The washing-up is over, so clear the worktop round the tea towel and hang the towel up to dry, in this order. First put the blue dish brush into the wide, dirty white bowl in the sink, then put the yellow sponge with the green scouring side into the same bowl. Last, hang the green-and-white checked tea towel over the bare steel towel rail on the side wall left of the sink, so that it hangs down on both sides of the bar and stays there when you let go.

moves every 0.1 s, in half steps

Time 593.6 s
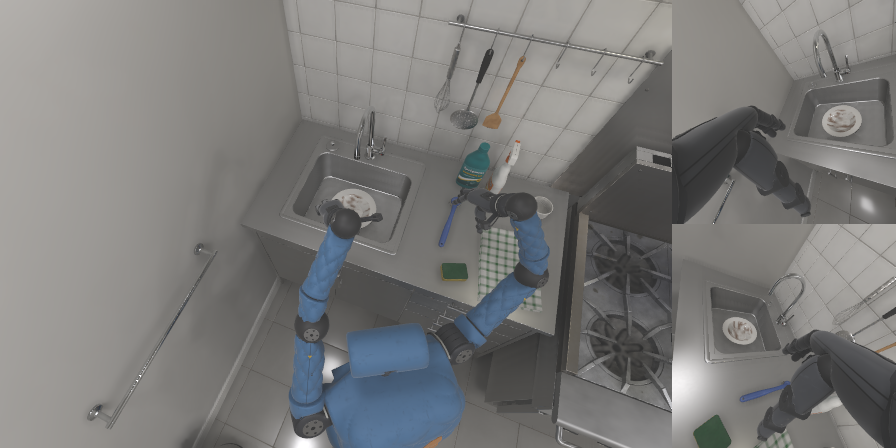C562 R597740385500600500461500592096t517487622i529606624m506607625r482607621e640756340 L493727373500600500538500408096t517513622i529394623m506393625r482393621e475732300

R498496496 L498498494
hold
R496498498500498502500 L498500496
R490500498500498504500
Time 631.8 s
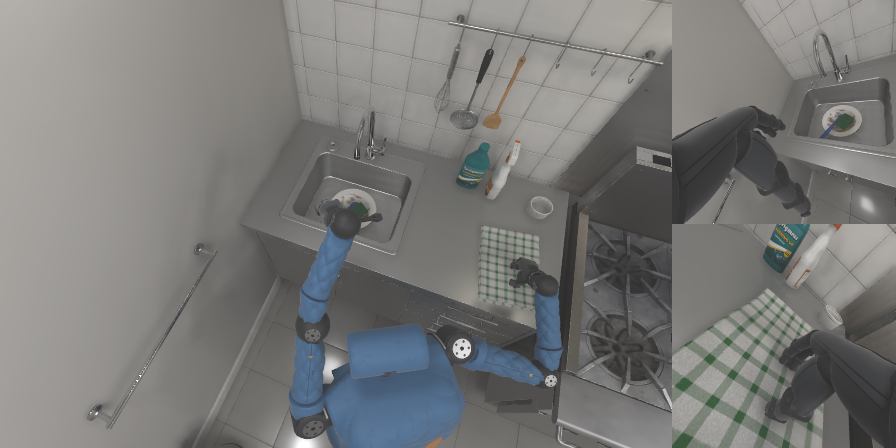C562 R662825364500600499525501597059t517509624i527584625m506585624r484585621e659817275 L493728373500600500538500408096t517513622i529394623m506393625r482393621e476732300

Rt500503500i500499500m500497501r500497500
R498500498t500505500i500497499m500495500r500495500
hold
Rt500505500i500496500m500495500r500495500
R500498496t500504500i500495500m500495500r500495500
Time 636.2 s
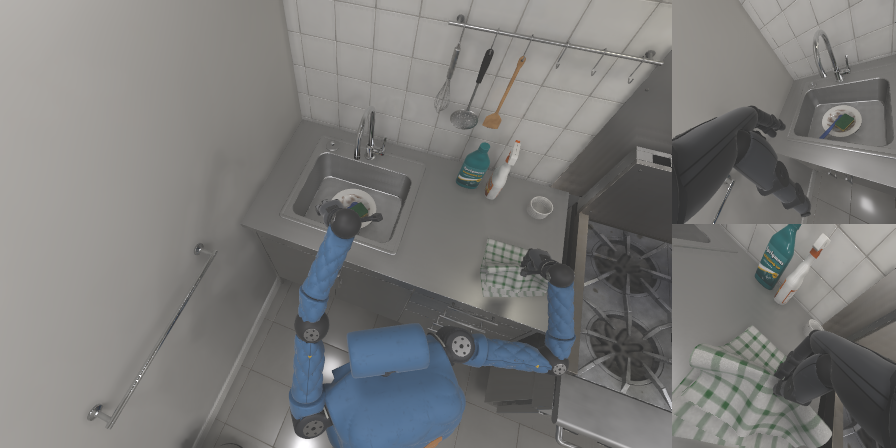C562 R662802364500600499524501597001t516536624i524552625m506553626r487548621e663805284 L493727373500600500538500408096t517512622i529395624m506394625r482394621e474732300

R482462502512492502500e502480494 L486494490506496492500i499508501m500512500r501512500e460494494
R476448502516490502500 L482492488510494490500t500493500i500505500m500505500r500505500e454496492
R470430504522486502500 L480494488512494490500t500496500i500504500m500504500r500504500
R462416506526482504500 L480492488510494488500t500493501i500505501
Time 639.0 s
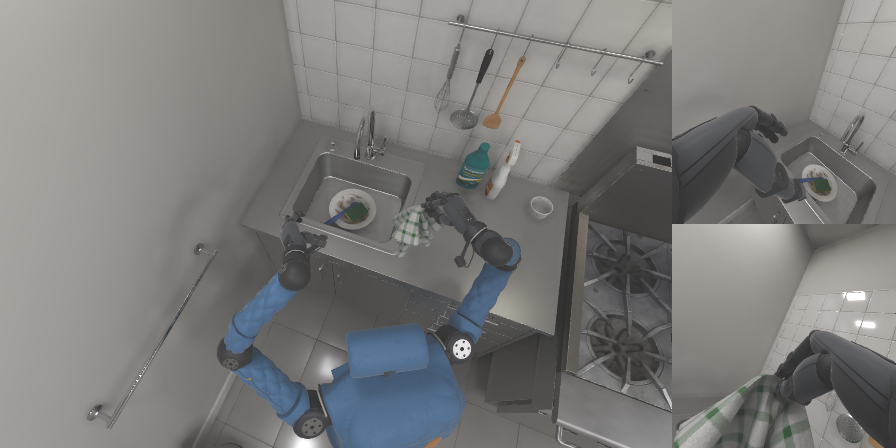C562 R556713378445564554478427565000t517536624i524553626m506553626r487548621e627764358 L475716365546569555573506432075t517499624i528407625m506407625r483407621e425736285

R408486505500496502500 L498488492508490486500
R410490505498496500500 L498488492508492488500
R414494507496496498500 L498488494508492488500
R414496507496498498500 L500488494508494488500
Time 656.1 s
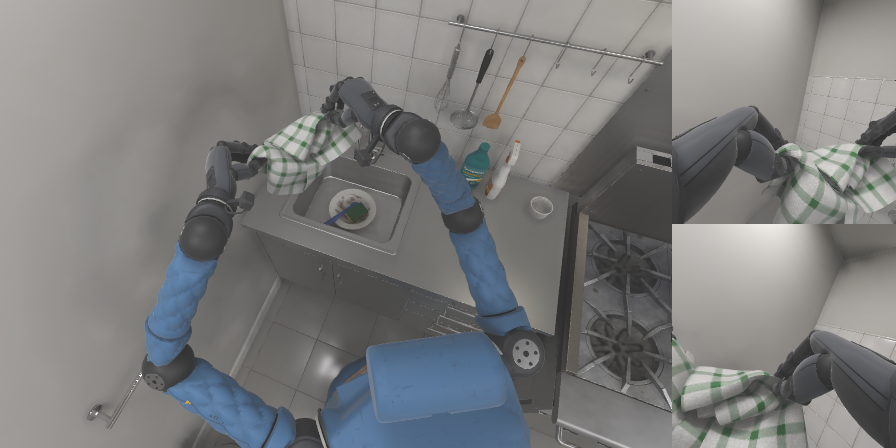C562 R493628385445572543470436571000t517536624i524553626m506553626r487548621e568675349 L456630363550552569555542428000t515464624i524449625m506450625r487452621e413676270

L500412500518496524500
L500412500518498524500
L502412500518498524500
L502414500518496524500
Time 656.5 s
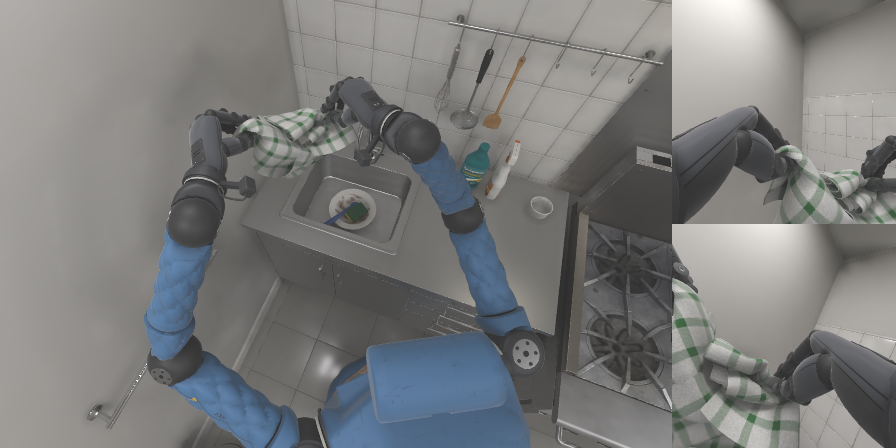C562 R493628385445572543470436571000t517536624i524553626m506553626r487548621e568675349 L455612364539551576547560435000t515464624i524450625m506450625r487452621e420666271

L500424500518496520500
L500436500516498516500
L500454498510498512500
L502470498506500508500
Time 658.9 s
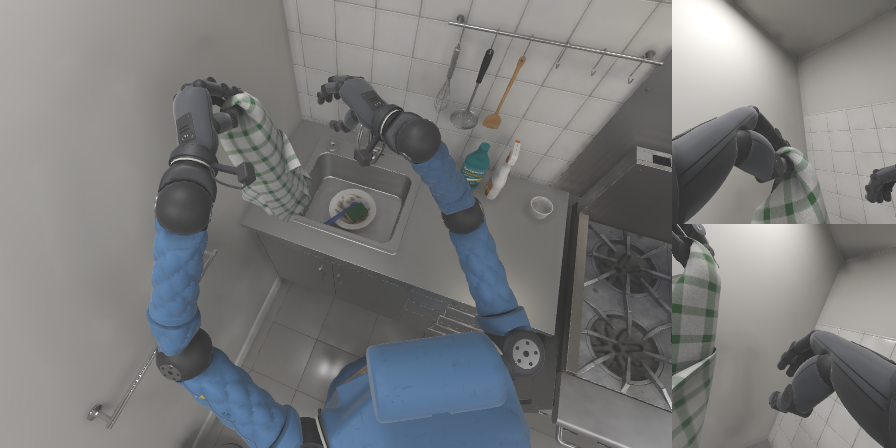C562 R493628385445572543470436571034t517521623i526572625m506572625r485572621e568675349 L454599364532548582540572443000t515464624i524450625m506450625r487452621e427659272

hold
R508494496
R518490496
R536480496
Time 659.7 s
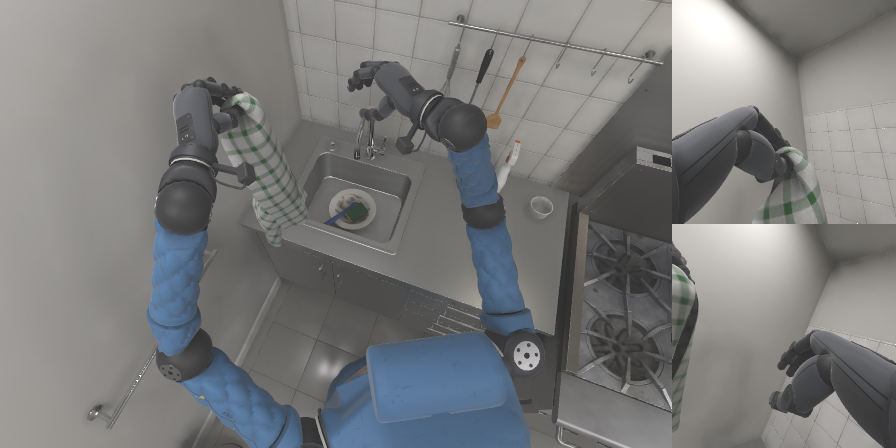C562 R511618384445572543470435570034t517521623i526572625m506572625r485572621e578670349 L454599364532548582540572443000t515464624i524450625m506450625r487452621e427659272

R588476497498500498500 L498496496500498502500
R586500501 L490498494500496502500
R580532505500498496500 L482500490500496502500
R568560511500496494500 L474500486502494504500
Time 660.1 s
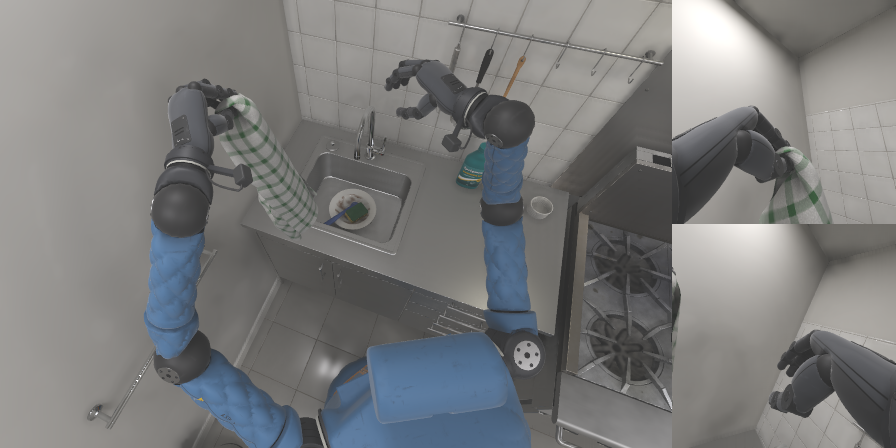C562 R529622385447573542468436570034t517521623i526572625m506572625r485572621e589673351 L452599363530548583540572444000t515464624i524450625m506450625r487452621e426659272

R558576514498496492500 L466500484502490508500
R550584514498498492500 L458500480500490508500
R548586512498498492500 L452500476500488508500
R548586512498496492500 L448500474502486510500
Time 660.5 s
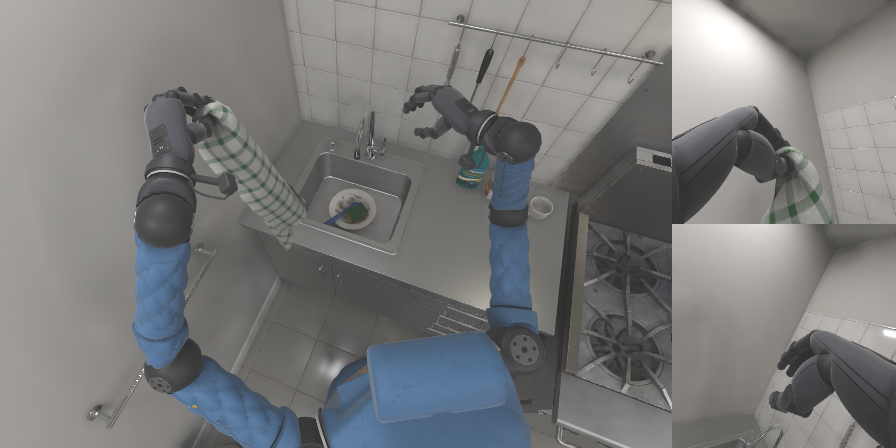C562 R540641388450576541464439570034t517521623i526572625m506572625r485572621e601689356 L441600360519549585540575448000t515464624i524450625m506450625r487452621e422660268

R548586514498496492500 L448500474502486510500
R546586516498498492500 L448502476500488510500
R548586514498498492500 L448502476500486510500
R548586514498496492500 L446500476502486510500
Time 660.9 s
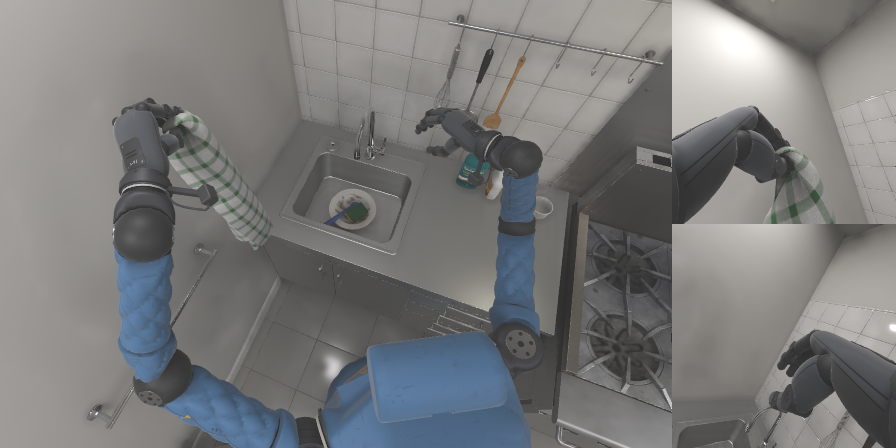C562 R550661392453579539459442570034t517521623i526572625m506572625r485572621e613705356 L429601356506549587539579452000t515464624i524450625m506450625r487452621e418662263

R548584514498496494500e560570479 L448500476502488510500
R548584514498498492500e560566473 L448502476502486510500
R548586514498498492500e558564468 L448502476502486510500
R546586514498496492500e558562462 L448502476500486510500
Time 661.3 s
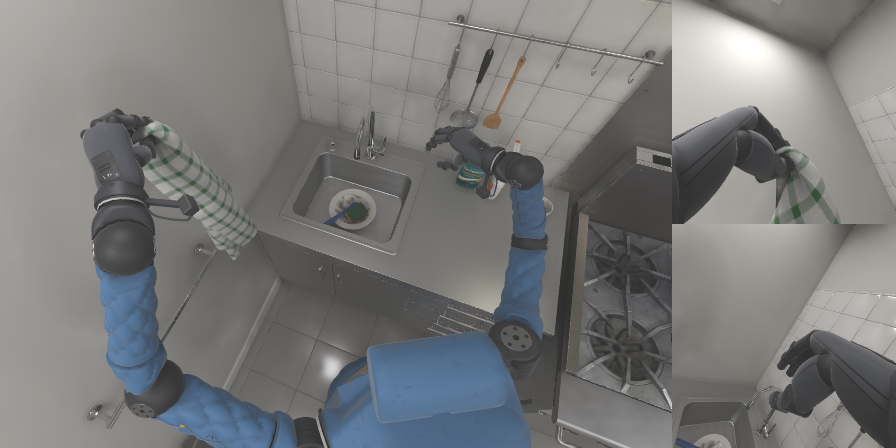C562 R561680395457582537455445570034t517521623i526572625m506572625r485572621e626720351 L417602351494548587538582457000t515464624i524450625m506450625r487452621e414664259

R546586514498496492500e554560458 L446502476500486510500
R548586514498498494500 L450500478502488510500
R548586514498498494500 L454502480502488508500
R546584514498498492500 L462502482500490506500
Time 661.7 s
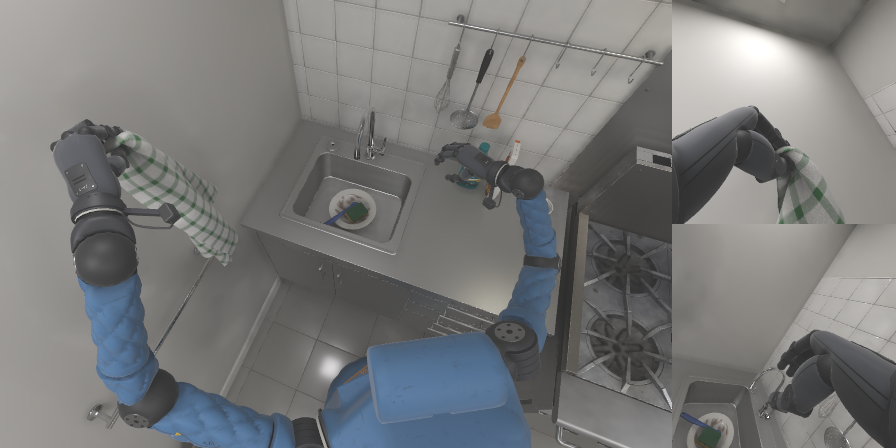C562 R571699399460585535450448569034t517521623i526572625m506572625r485572621e638733340 L406603348483547586536585461000t515464624i524450625m506450625r487452621e411666255

R544578514498498492500 L470500484500492506500
R536566512498498494500 L478498488502494504500
R524544506500498496500 L486498492502496502500
R514524502 L490498494500498502500
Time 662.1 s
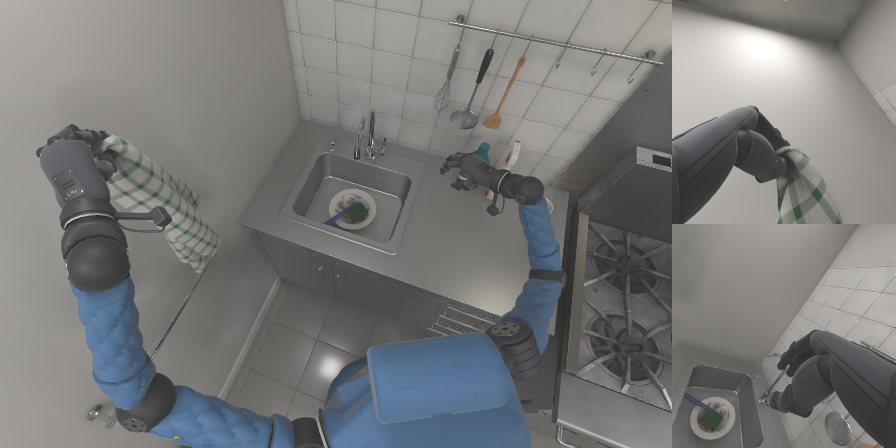C562 R578712401462586534447450568034t517521623i526572625m506572625r485572621e643741332 L401603346478546586535586463000t515464624i524450625m506450625r487452621e410667254

hold
L500498494
hold
hold
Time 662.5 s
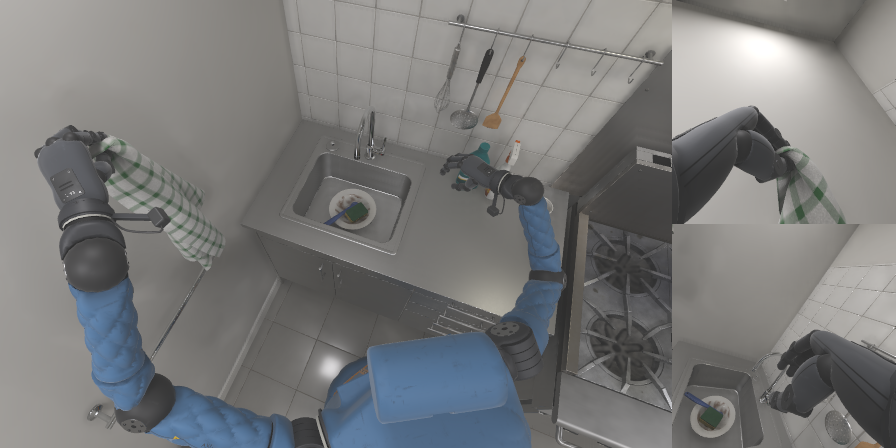C562 R578713401462586534447450569034t517521623i526572625m506572625r485572621e643742331 L401603346478546586535586463000t515464624i524450625m506450625r487452621e410667253

hold
hold
hold
hold
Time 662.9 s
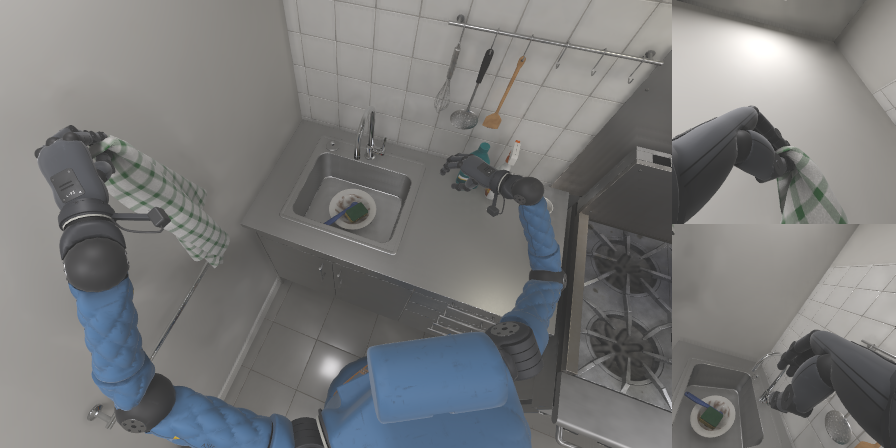C562 R578713401463586534447450569034t517521623i526572625m506572625r485572621e643742331 L401603346478546586535586463000t515464624i524450625m506450625r487452621e410667254

hold
hold
hold
hold
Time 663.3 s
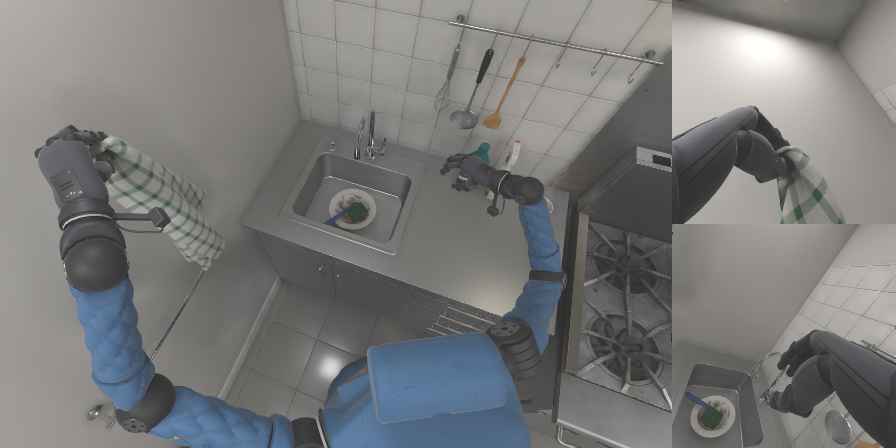C562 R578713401463586534447450569034t517521623i526572625m506572625r485572621e643742331 L401603346478546586535586463000t515464624i524450625m506450625r487452621e410667253

hold
hold
hold
hold
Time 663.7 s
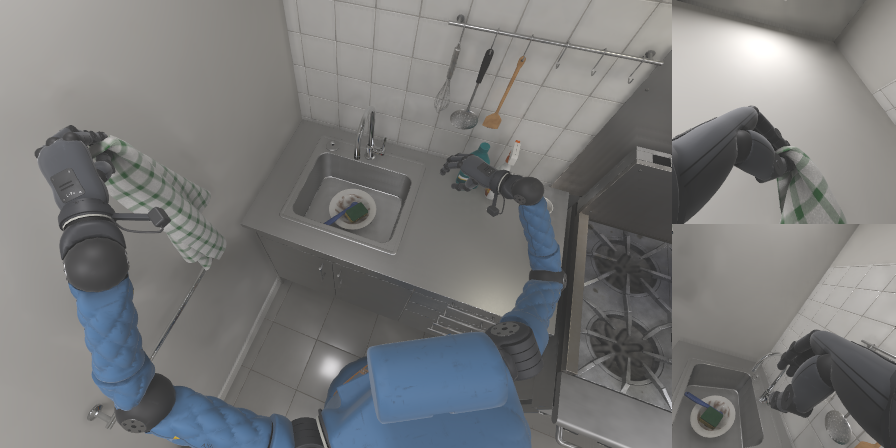C562 R578713401463586534447450569034t517521623i526572625m506572625r485572621e643742331 L401603346478546586535586463000t515464624i524450625m506450625r487452621e410667254

hold
hold
hold
hold
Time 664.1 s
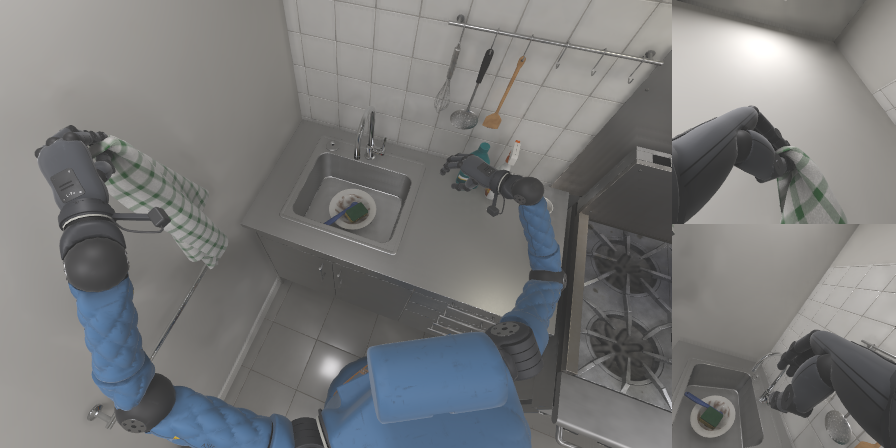C562 R578713401463586534447450569034t517521623i526572625m506572625r485572621e643742331 L401603346478546586535586463000t515464624i524450625m506450625r487452621e410667254

hold
hold
hold
hold
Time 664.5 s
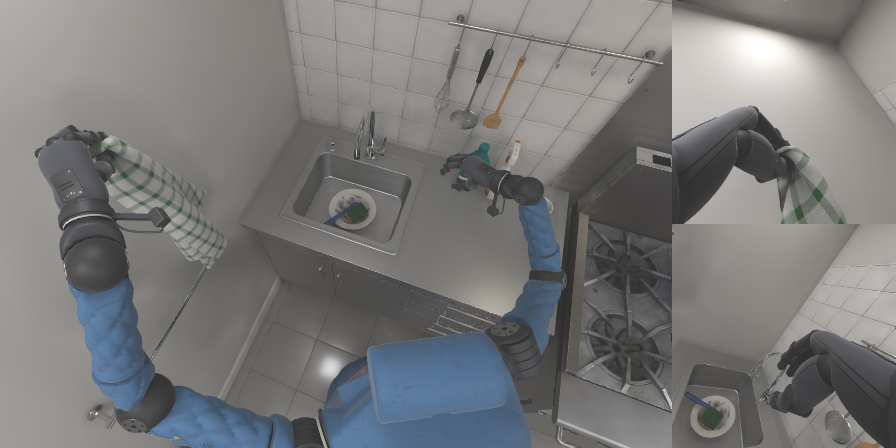C562 R578713401463586534447450569034t517521623i526572625m506572625r485572621e643742331 L401603346478546586535586463000t515464624i524450625m506450625r487452621e410667254

hold
hold
hold
hold
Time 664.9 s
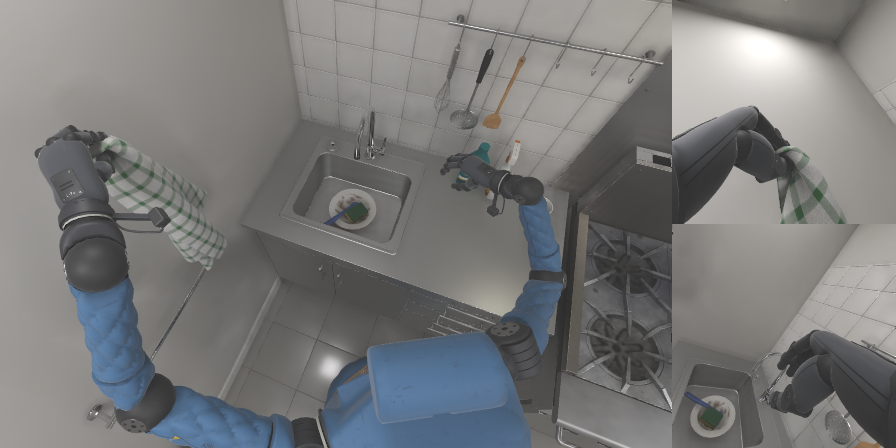C562 R578713401462586534447450569034t517521623i526572625m506572625r485572621e643742331 L401603346478546586535586463000t515464624i524450625m506450625r487452621e410667254

hold
hold
hold
hold
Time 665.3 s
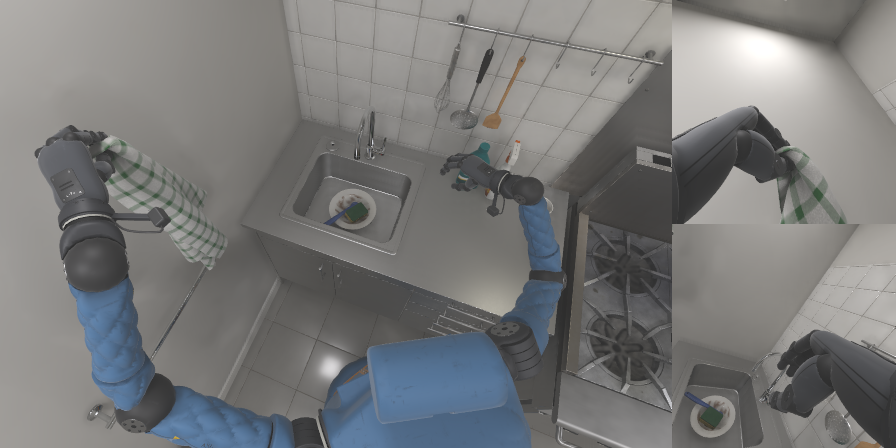C562 R578713401462586534447450569034t517521623i526572625m506572625r485572621e643742331 L401603346478546586535586463000t515464624i524450625m506450625r487452621e410667253

hold
hold
hold
hold
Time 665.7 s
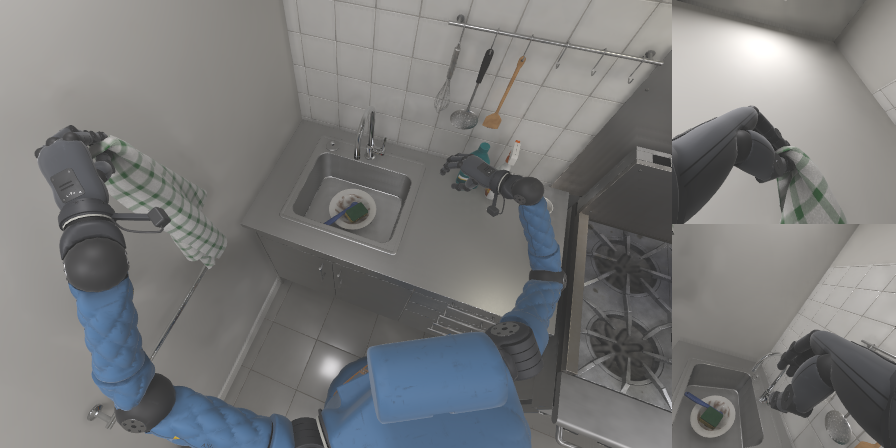C562 R578713401462586534447450569034t517521623i526572625m506572625r485572621e643742331 L401603346478546586535586463000t515464624i524450625m506450625r487452621e410667253

hold
hold
hold
hold
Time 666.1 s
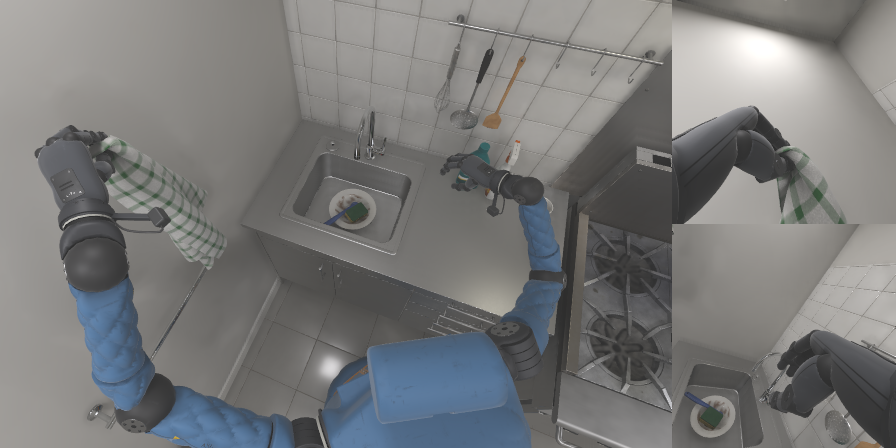C562 R578713401463586534447450569034t517521623i526572625m506572625r485572621e643742331 L401603346478546586535586463000t515464624i524450625m506450625r487452621e410667253

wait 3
L494500494500498500500
L486506488500496500500
L472514480498492500500
R500498496 L458520474498490502500
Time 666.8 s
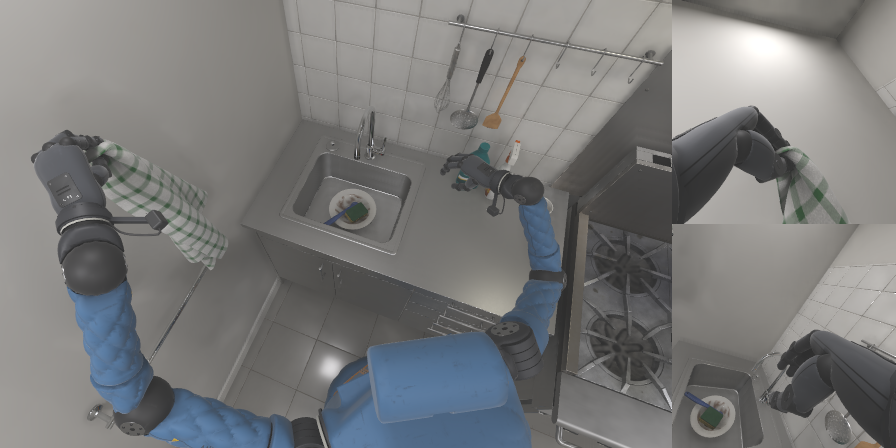C562 R578713401462586534447450569034t517521623i526572625m506572625r485572621e643742331 L397605344475547585536586463000t515464624i524450625m506450625r487452621e408668252

L446526470498488502500
L440532469496486502500
L438532467496484502500
L438530465496484502500
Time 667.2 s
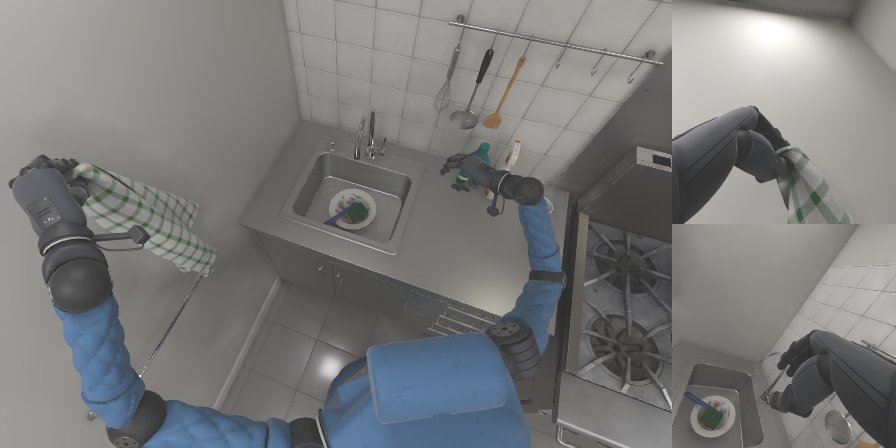C562 R578713401463586534447450569034t517521623i526572625m506572625r485572621e643742331 L384612338466548580538586465000t515464624i524450625m506450625r487452621e404674246

L438532465496484502500
L438532467496484502500
L438532467496486502500
L440530467494486502500
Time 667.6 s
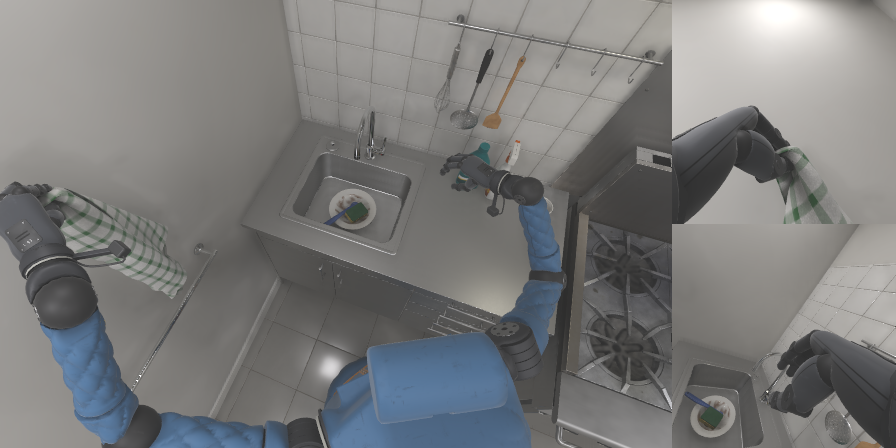C562 R578713401462586534447450569034t517521623i526572625m506572625r485572621e643742331 L370619331456550574541585467000t515464624i524450625m506450625r487452621e401679240

L440532467494484502500
L440532467496484504500
L438532465496484504500
L440532467496484502500
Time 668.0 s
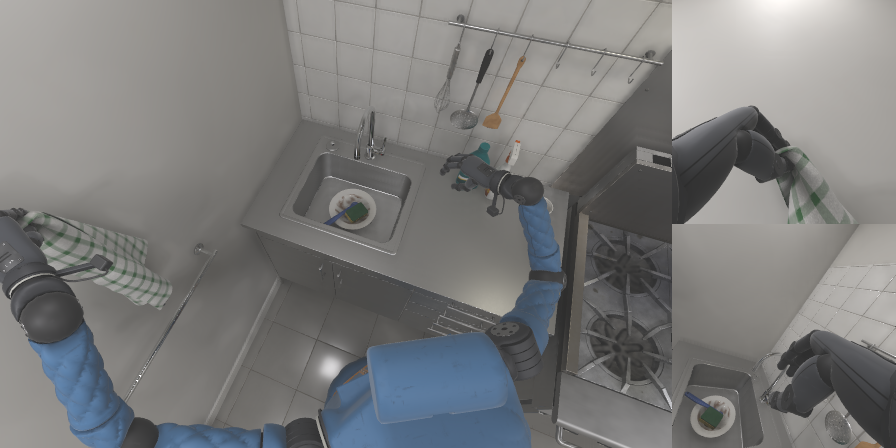C562 R578713401463586534447450569034t517521623i526572625m506572625r485572621e643742331 L356627324446552567543585469000t514464624i524450625m506450625r487452621e399684235

L444534470498486502500
L452538472498488502500
L472546482498492500500
L488550490
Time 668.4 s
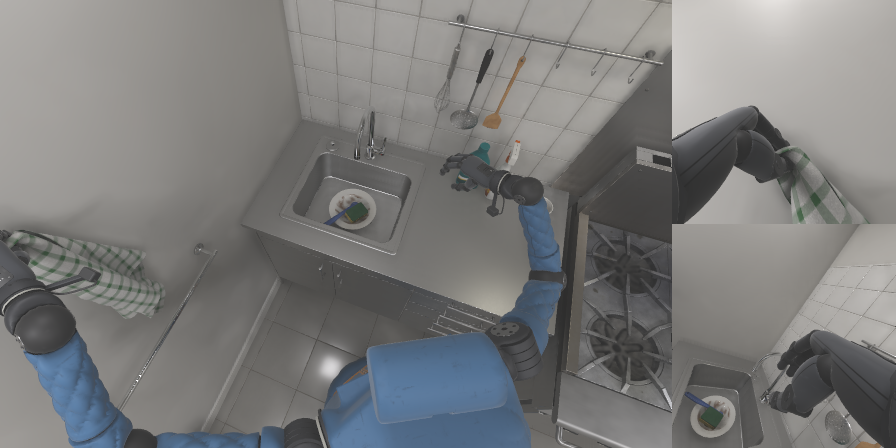C562 R578713401463586534447450569034t517521623i526572625m506572625r485572621e643742331 L345636319440552561545585471000t514464624i524450625m506450625r487452621e397689230

L498552494500498500500
L502550496
L502550498
L502550498
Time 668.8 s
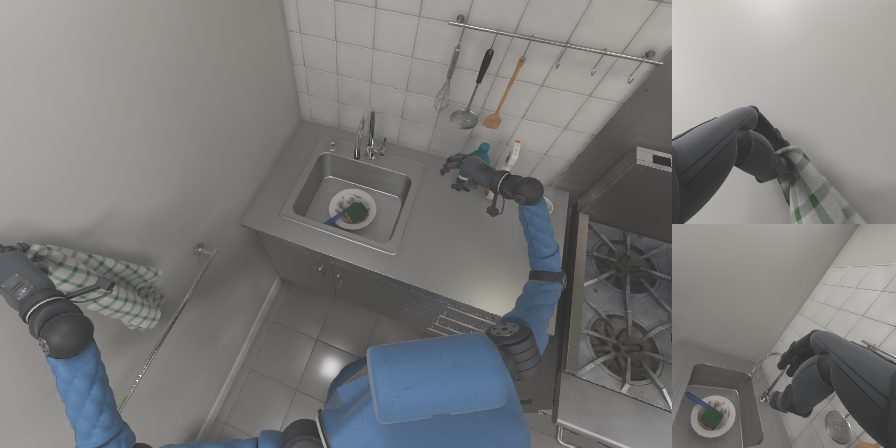C562 R578713401463586534447450569034t517521623i526572625m506572625r485572621e643742331 L344648319440552560545585471000t514464624i524450625m506450625r487452621e396695224

L502552498
L502558498498502498500
L502566498496500496500
L502574496494500492500
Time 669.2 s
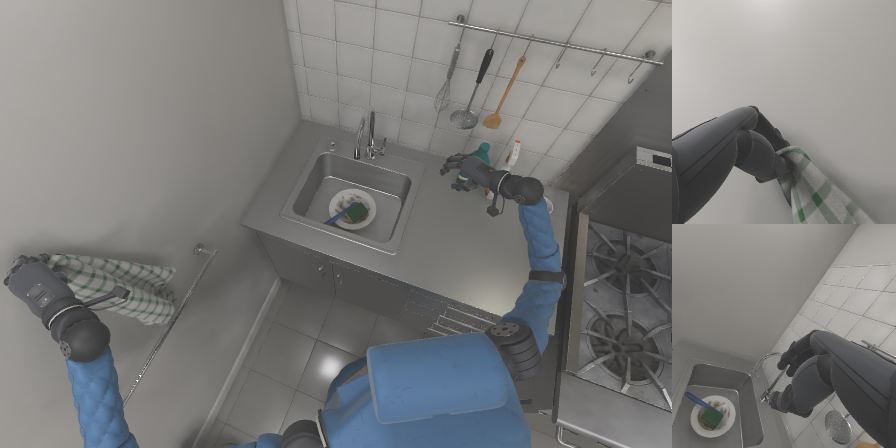C562 R578713401463586534447450569034t517521623i526572625m506572625r485572621e643742331 L344662319440554560546584470000t514464624i524450625m506450625r487452621e396700218

L504578498492500490500
L504582498492500488500
L502584498490500488500
L502584498490500488500
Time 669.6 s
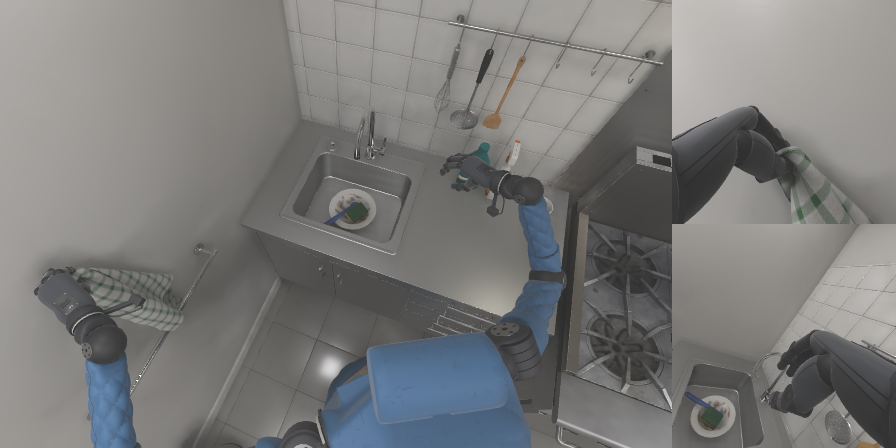C562 R578713401463586534447450569034t517521623i526572625m506572625r485572621e643742331 L345681319445562556552578465000t514464624i524450625m506450625r487452621e397704213

L504584498492500488500
L504584498492500488500
L502584496490500488500
L502584498490500488500
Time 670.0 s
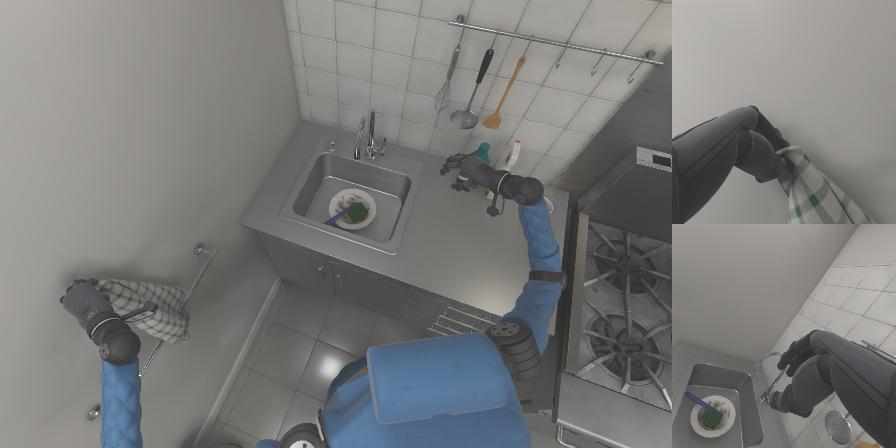C562 R578713401463586534447450569034t517521623i526572625m506572625r485572621e643742331 L345700318451570551559570460000t514464624i524450625m506450625r487452621e397706209

L502586498490500488500
L502584498490500488500
L502584498492500488500
L502584498492500488500
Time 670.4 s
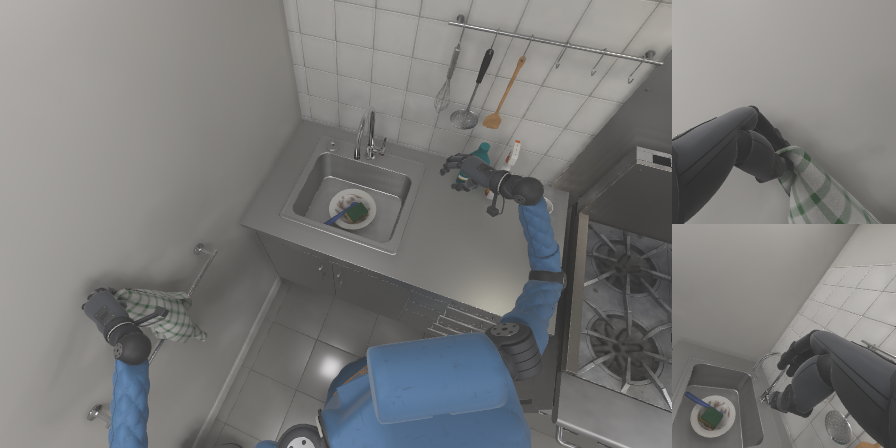C562 R578713401463586534447450569034t517521623i526572625m506572625r485572621e643742331 L345720318457578546565562455000t514463624i524450625m506450625r487452621e398707208

L504584498490500488500
L504582498490500488500
L502572498492500490500
L502558498494500492500
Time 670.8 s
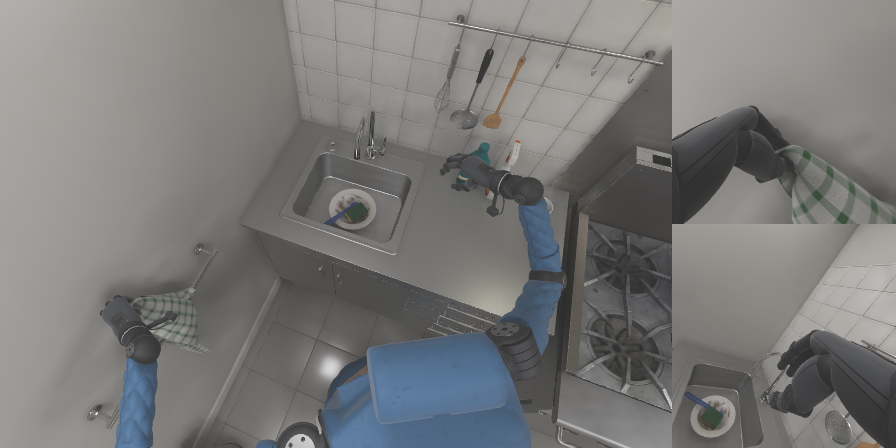C562 R578713401463586534447450569034t517521623i526572625m506572625r485572621e643742331 L346738318464584540570553451000t514463624i524450625m506450625r487452621e397709210

L502538498
L502522498498500498500
L502508498498500498500
hold
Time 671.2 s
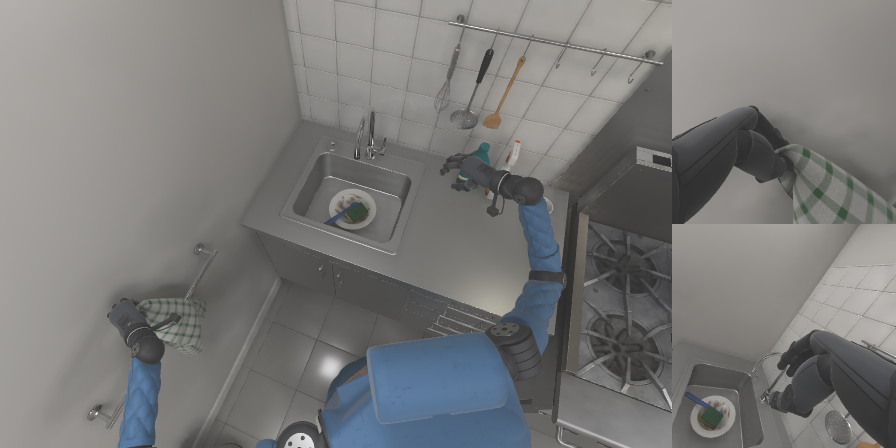C562 R578713401463586534447450569034t517521623i526572625m506572625r485572621e643742331 L346745318467586538571550450000t514463624i524450625m506450625r487452621e397710211

L502496498
hold
hold
hold
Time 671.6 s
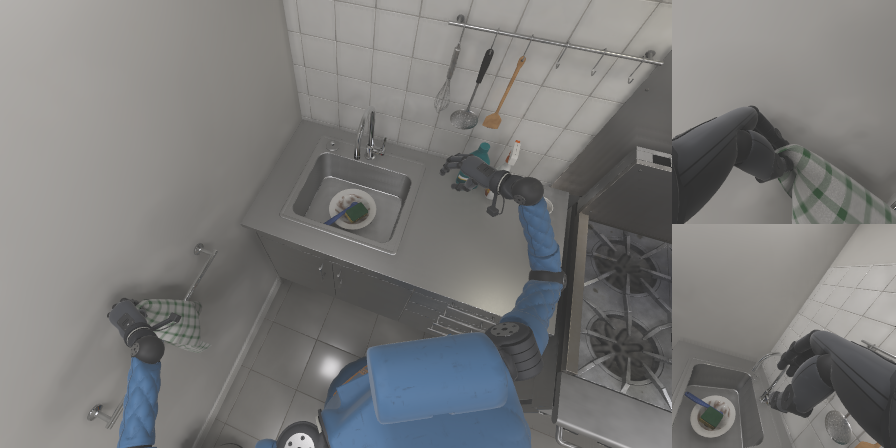C562 R578713401463586534447450569034t517521623i526572625m506572625r485572621e643742331 L346745318467586538571550450000t514463624i524450625m506450625r487452621e397710211

hold
hold
hold
hold
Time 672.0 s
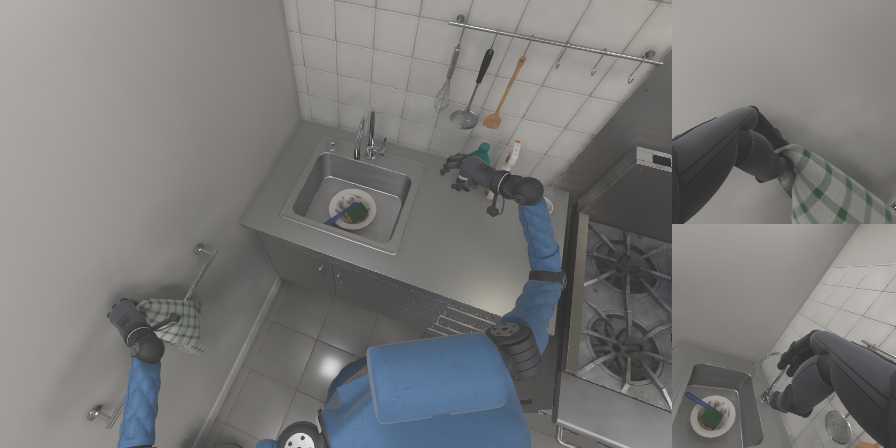C562 R578713401463586534447450569034t517521623i526572625m506572625r485572621e643742331 L346745318467586538571550450000t514463624i524450625m506450625r487452621e397710211

hold
hold
hold
hold
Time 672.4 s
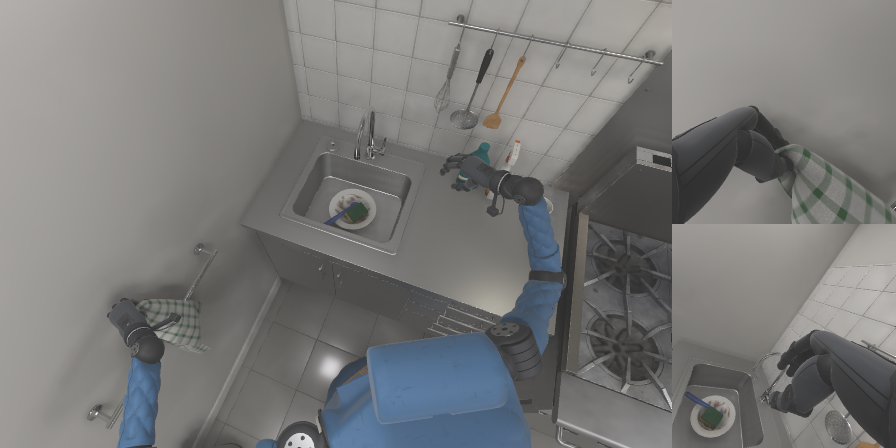C562 R578713401463586534447450569034t517521623i526572625m506572625r485572621e643742331 L346745318467586538571550450000t514463624i524450625m506450625r487452621e397710211

hold
hold
hold
hold
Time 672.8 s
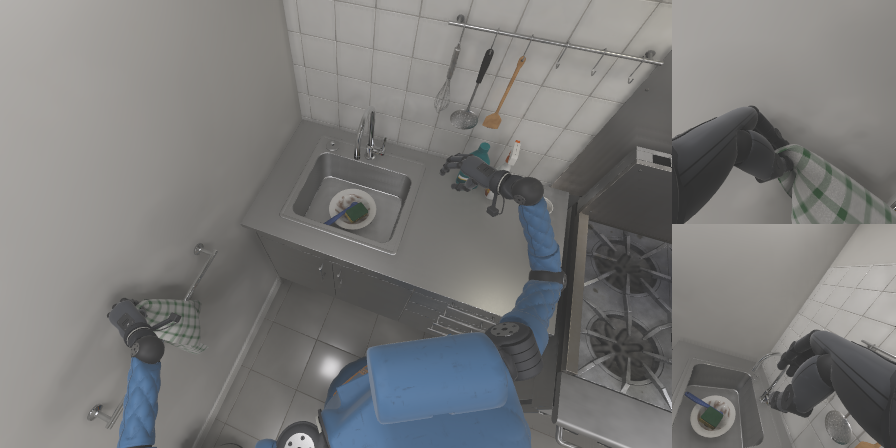C562 R578713401463586534447450569034t517521623i526572625m506572625r485572621e643742331 L346745318467586538571550450000t514463624i524450625m506450625r487452621e397710211

hold
hold
hold
hold
L510498496500500498500
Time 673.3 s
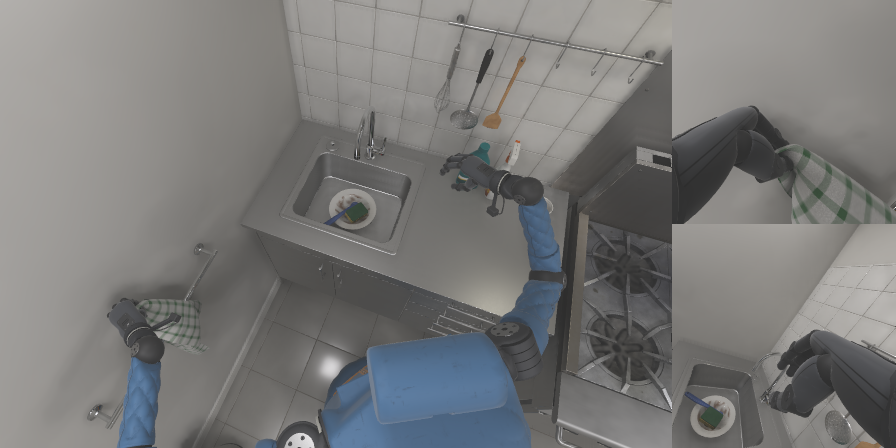C562 R578713401463586534447450569034t517521623i526572625m506572625r485572621e643742331 L346745318467586538571550450000t514463624i524450625m506450625r487452621e397710211

L520500492498500496500
L534502484494500494500
L548506478490502490500
L564508473488502486500
